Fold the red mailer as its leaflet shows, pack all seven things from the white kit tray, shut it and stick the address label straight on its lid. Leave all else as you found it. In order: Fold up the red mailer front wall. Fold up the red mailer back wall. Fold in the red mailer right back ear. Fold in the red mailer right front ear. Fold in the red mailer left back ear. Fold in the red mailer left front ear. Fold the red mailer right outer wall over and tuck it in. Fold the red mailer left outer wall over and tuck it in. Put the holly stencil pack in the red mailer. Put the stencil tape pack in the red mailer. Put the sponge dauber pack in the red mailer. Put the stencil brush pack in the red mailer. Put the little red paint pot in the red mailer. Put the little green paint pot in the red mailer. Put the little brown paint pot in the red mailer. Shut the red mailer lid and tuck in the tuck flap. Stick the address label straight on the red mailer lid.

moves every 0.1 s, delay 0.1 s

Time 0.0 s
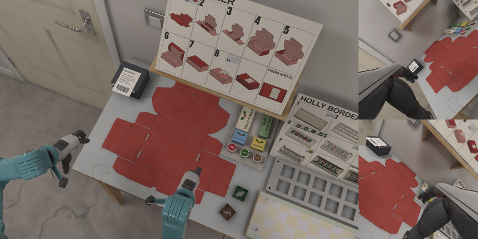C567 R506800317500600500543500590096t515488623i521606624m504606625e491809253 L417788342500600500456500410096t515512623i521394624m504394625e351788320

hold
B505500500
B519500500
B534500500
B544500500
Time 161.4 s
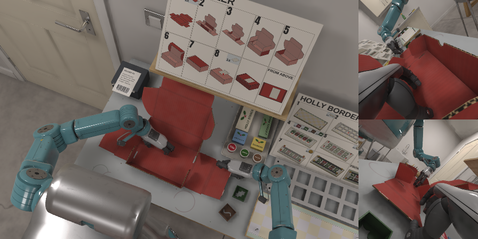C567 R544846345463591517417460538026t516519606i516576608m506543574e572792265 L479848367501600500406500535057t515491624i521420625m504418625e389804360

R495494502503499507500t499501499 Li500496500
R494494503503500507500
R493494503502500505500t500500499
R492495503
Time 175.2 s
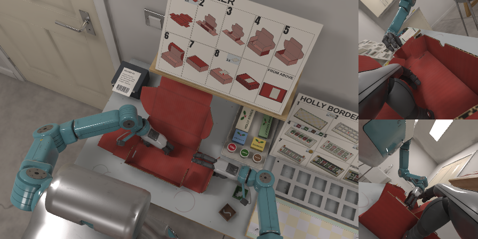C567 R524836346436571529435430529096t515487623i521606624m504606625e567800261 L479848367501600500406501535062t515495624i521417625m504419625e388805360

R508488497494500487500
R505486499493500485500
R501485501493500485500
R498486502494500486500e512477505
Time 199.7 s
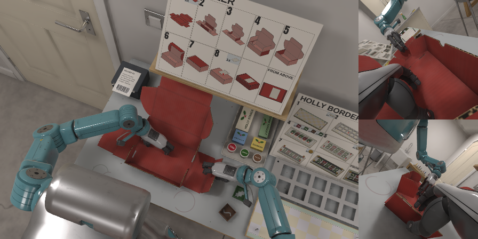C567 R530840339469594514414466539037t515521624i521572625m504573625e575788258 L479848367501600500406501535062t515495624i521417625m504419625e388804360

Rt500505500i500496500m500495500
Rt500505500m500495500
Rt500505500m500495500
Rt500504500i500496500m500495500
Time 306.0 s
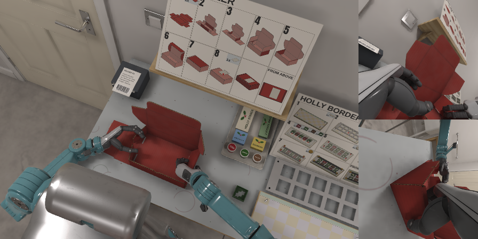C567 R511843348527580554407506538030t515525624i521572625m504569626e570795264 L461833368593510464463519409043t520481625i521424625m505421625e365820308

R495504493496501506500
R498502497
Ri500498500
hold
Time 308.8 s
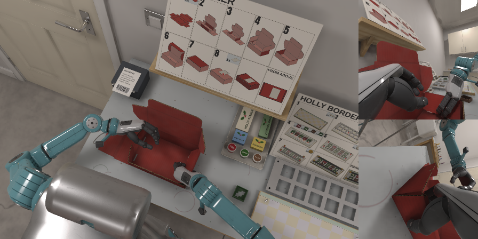C567 R508845344521585549408500539030t515525624i522571625m504569626e571794263 L477818361566556451425553459014t515467625i521437625m504439625e367813339

L518497492514509504500i500505500m500504500
Ri500499499 L519498492514509504500t500496500i500505500m500504500
L520499492514509504500t500495500i500505500m500505500
L521500493514509504500t500495500i500505500
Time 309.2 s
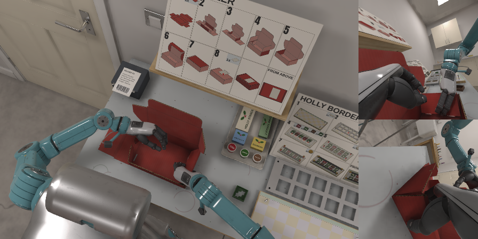C567 R508845344521585549408500539030t515525624i521571625m504569626e571794263 L484818358556570456418554481003t515462625i521442625m504445625e374811347

L521501493514509504500i500505500m500503500
Ri500499500 L522503493514509504500t500496498i500503499
L523504492515509504500t502483493i499511495m500505497
L524504491515509504500t504469484i498519490m501510494
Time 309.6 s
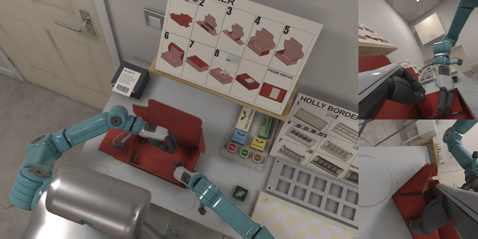C567 R508845344521585549408500539030t515525624i521571625m504569626e571794263 L493819355546581465414550503000t515458625i521447626m504449625e385810354

L524505491514509504500t506461477i498526486m501513493
L523507490514509504500i497525486
Ri500499501 L523510490513508504500
L524516489511507504500
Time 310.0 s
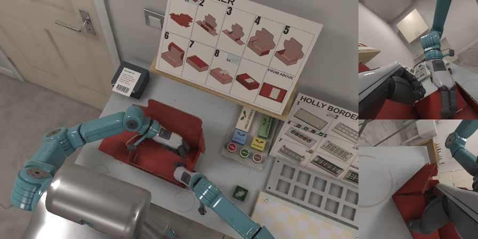C567 R508845344521585549408500539030t515525624i521571625m504569626e571794263 L502822352537590477413542525000t514451622i522448625m504452624e397808358

L523521489509506503500t506469481i497524487
Ri501499500 L515515493t506471483i497523488m502509495
L505505498502501500500t506472483i497522488
L500500500t505475486i498521490m502507496
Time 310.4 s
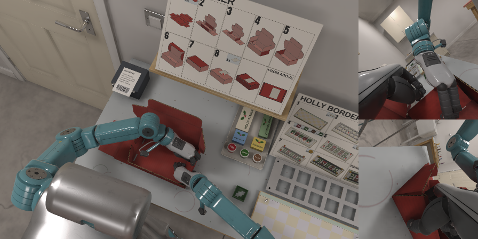C567 R508845344520585549408500538030t515525624i521570626m504569626e571794263 L511829348531594486414534537000t514450622i522448625m503453623e407807358

Lt505478488i498519491m502506497
Ri500500499 Lt505477487i498520490
Lt505477487
Lt505478488i498520490
Ri499500500 Lt505477487i498521490m502507496
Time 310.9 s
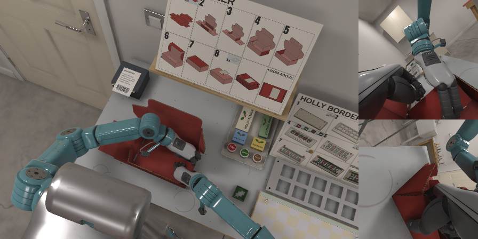C567 R508845344520585549408500538030t515525624i522570625m504569626e571794263 L511829348532594487414534537000t514450622i521447625m503453624e407807358

Lt505476487
Lt505475485i497521489m502508495
Lt505474484i497522488
Ri500499500 Lt505471482i497525487m500510495
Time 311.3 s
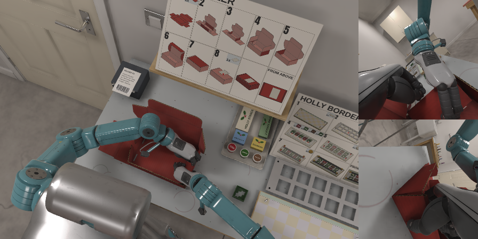C567 R508845344520585549408500538030t515525624i521571625m504569626e571794263 L511829348532594486414534537000t515450622i522447626m505452624e407807358

Lt504467478i497529484m498511493
L500501500500502500500
L499503501500506500500t505473484i497523488m500508495
L499505502500509500500t505471482i497524487
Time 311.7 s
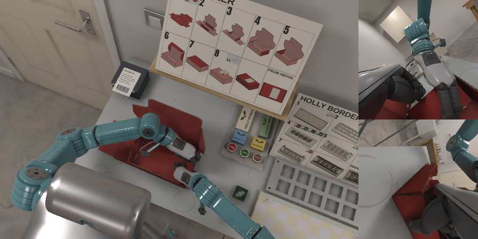C567 R508845344520585549408500538030t515525624i521571625m504569626e571794263 L511829348532594486414534538000t515449622i522448625m505453623e407807358

L500506502500507500500t505469480i497526485m500510494
L500506501t503468479i496529484
Ri501499500 L500506500500501500500t504468479
L500507500t506470481i497526486m501509495
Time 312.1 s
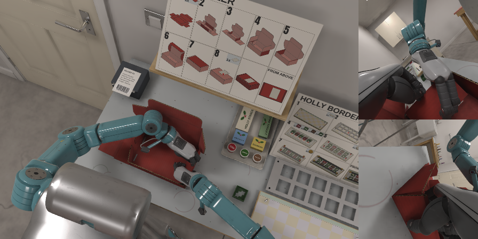C567 R508845344520585549408500538030t515525624i521571625m504569626e571794263 L511831349530594483418535546000t514448621i522447625m504454623e409806359

L499509501t506475485i497522488m502507496
L499511501t505479489i497519491m501506497
L499512500t503483492i497517493m500504498
L499514499t501485493i496517493
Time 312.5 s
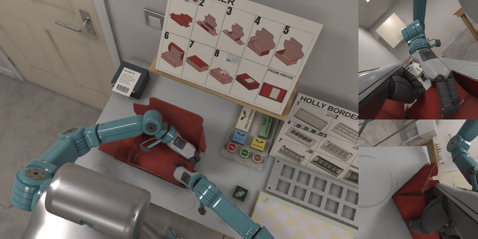C567 R508845344521585549408500538030t515525624i522570625m504569626e571794263 L511831349531593483419536546000t516448621i523446626m506453623e409807359

Ri499500500 L499515499t501491495i495513494m500502499
L498516499t500496498i495510496m500499500
L499515501t502502501i499509497m500498501
Rt500501500 Lt501504501i498508497
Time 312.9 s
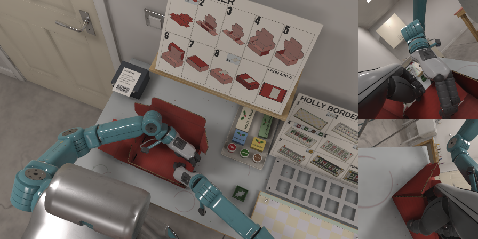C567 R508845344521585549408500538031t515524625i521571625m504569626e571794263 L511832349532593483419537546000t515446621i522444626m504454623e409807358

Lt501504502
hold
L499514500
hold
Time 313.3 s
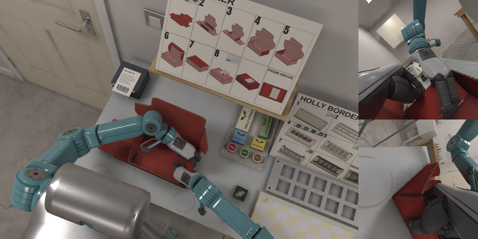C567 R508845344521585549408500538031t515524625i521571625m504569626e571794263 L511832349532593483419537546000t515446620i522442627m504453623e409807358

Rt500502500
hold
Rt500503499
Ri501499500 L499510500
L498504500
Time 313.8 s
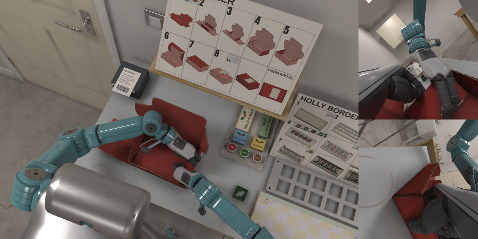C567 R508845344521585549408500538031t515524625i521571625m504569626e571794263 L511832349532593483419537546000t515445621i522442627m504453623e409807358

L499503500
R500500501
Li499509497
hold
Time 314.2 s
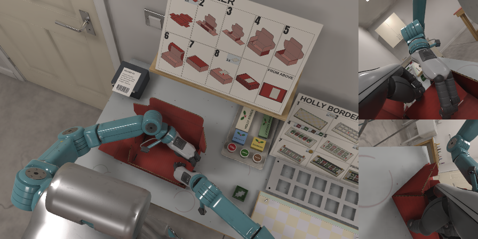C567 R508845344520585549408500538030t515525624i522571626m504569626e571794263 L511831349531594483418535546000t515447621i522443627m504453623e409807359

Ri499499500
L499503500500499501500t501504501m500498501
Rt500502500 L496498502500496501500t500508502i499505498m500495502
L495496502500494501500t500514503i499500499m500490502e490498503
L495496502500493500500t500517503i499498499m500488502
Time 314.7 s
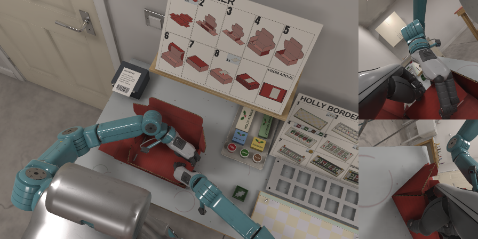C567 R508845345520585549408500538029t515525624i521571626m504569626e571794263 L510831349531594484417535544000t515448621i522444626m504454623e408807359

L497498501500494500500
Rt500501500i500499499 L499501500
L500502500500499500500
hold
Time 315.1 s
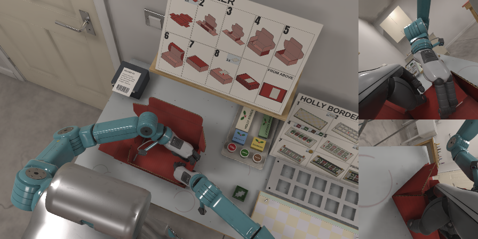C567 R508845345520585549408500538029t515525624i521571625m504569626e571794263 L509830350531594486414534537006t515463624i521442625m504442625e405807359

hold
Rt499500500i500499500
hold
Ri500501500m500498500
Rt501507499i500497500m500497499 L500501500
Rt502513497i500493499m500495499 L500503499
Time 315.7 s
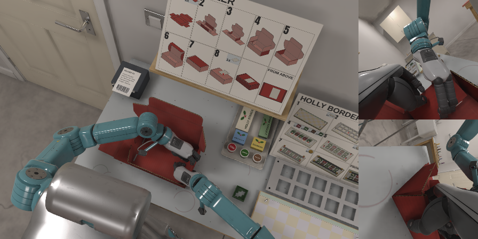C567 R508845345520585549408500538030t515525624i521571625m504569626e571794263 L509831350531594486414534537008t515465624i521442625m504442625e405807359

Rt501511498i500494499m500497499 L499505499
Ri500495499m500497499 L499505500
Rt500505499 L499507500
R498500501t500504499i500498500 L499508500m500498502
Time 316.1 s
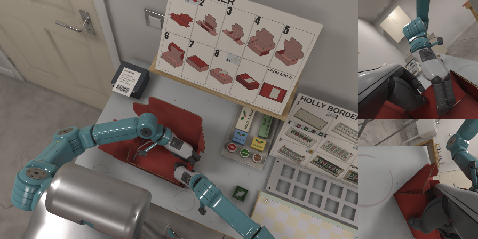C567 R508845345521585549408500539020t516531624i521567625m504565625e571794263 L509831349532594486414535537007t515465624i521441625m504443624e404807359

Rt500503499i500499500 L498510501
R498500501t500502499i500501500m500501500 L498512501
Rt500502500m500501501 L498514501i499500500m499497503
Rt500502500i500501500 L498515501
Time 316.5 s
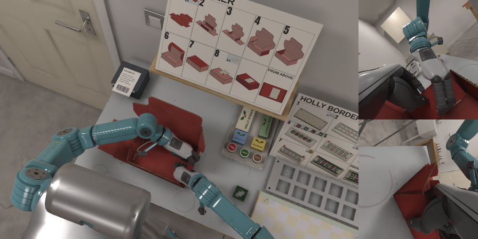C567 R508845345521585549408500539021t515529624i521567625m504564624e571794263 L509832350533593486415536538007t515465624i521441625m504443624e404807358

Rt500502500m500501501 L498517501
Ri500501500 L498518501i500501500m499496504
R500501501t500502499
hold
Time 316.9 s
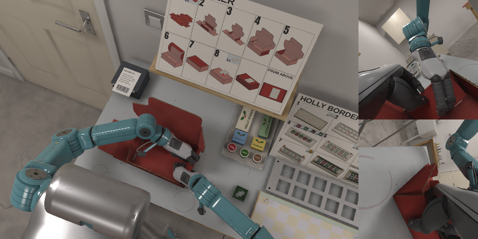C567 R508845344521585549408500539024t515527625i521568625m504565625e571794263 L509832349534593486415537537007t515465624i521441625m504443623e404808358

Rt500502500 Lm500495505
hold
Rt501503500 Li500502499
L498518501m500495505
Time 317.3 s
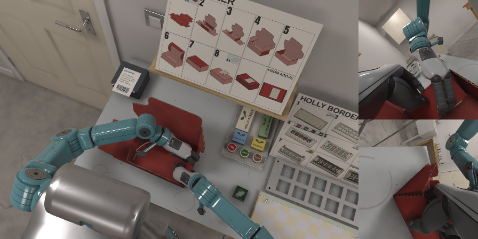C567 R507845344521585549408500538025t514526625i521569625m504565625e571795263 L509832350535593486415537537008t515465624i521441626m504443624e403808358

hold
Rt501502499 Lm499494505
Rt501500500i500499501m500502500 Li500503500m499494506
hold
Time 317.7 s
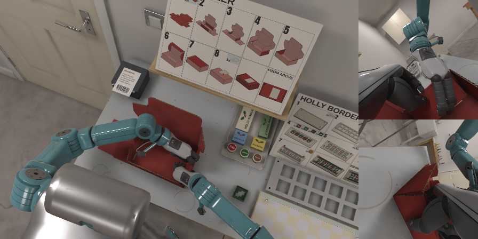C567 R507845344521585549408500538025t515527625i521569625m504565625e571795263 L508832350535593486415537537008t515465624i521441625m504443624e403808358

Lm499493506
Ri500499500 L499520501
Rt501501499 L499521501
L498521501
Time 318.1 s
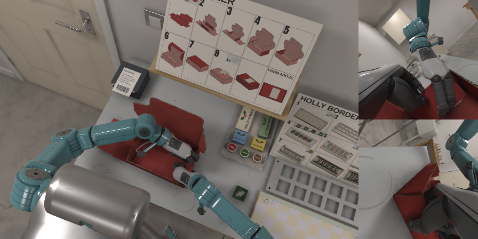C567 R507845344521585549408500538027t515525625i521568626m504567625e571795263 L509832350535593486415538537008t515465624i521441626m504442626e403808358

Rt501502499 L498522501
Li501504498m500494504
L498522502
Rt500503500
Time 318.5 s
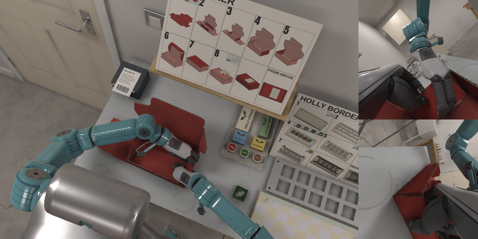C567 R507845344521585549408500538027t515525624i521567626m504567625e571795263 L509832350536592487415538537008t515465624i521441626m504441626e403808358

Lm499494504
Li499505498
hold
Rt501503500
